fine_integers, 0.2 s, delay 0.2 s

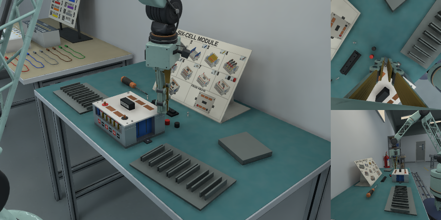R 194 -645 115, 2 -1 -100, -56 83 -2, 11. Camera -680 3 668, 71 -53 -46, -60 -80 0
19350,-64483,11543,-9080,29846,-203,1139

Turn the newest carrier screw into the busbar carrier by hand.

21422,-63473,11453,-9174,30057,-12,1207
